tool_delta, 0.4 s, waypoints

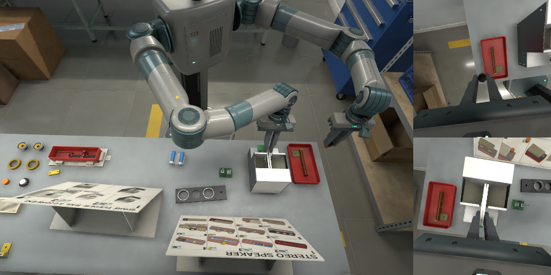R 251 791 415, 0 97 -26, -100 1 3, 12. L 496 759 427, 0 100 -1, -100 0 4, 24. Base. Camera 919, 0 86 51, 100 0 0

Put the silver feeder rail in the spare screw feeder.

R497499509500500500488 L500500500500500499491 B499500500
